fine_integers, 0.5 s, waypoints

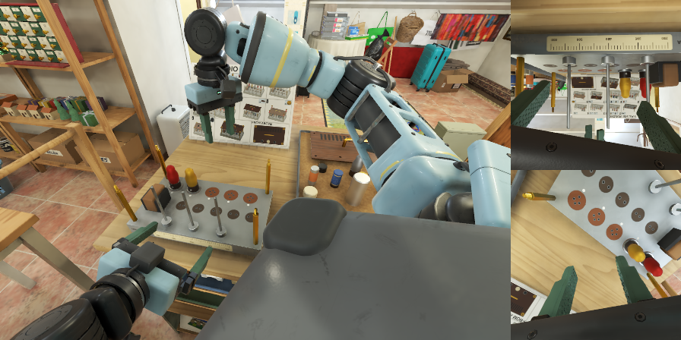R 493 -391 1058, 0 0 -100, 25 97 0, 50. L 411 -170 955, 33 -83 -45, 94 26 20, 110. Base. Head -55 40. Camera 162 -70 1320, 44 -63 -64, -82 -57 0
49297,-39137,105763,4012,31115,-7,4971,41109,-16957,95495,13693,15845,-5956,11000,0,0,0,-9596,6971

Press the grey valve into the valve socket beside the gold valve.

34603,-52821,105825,3770,31239,-65,4971,41131,-16955,95449,13691,15850,-5960,11000,17,14,1,-9584,6970
